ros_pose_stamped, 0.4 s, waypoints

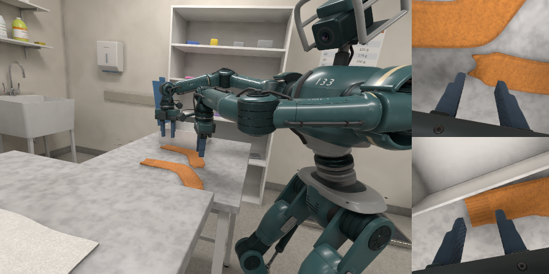R 511 -408 925, -6 4 -100, -84 54 7, 40. L 400 -166 928, 0 -7 -100, -1 -100 7, 41. Base. Camera 558 571 1177, -22 -94 -25, -97 21 9
right_pose: {position: {x: 0.5106, y: -0.4078, z: 0.9254}, orientation: {x: 0.476, y: -0.879, z: -0.032, w: 0.018}}
right_gripper: {position: 0.0405}
left_pose: {position: {x: 0.4002, y: -0.1664, z: 0.9279}, orientation: {x: 0.999, y: -0.005, z: -0.001, w: 0.034}}
left_gripper: {position: 0.0408}
base: {forward: 0.0000, left: 0.0000, turn_left: 0.000}

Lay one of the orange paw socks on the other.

right_pose: {position: {x: 0.5251, y: -0.3949, z: 0.8756}, orientation: {x: 0.476, y: -0.878, z: -0.032, w: 0.018}}
left_pose: {position: {x: 0.4026, y: -0.1661, z: 0.8739}, orientation: {x: 0.999, y: -0.001, z: -0.002, w: 0.039}}
base: {forward: -0.0001, left: 0.0000, turn_left: 0.000}
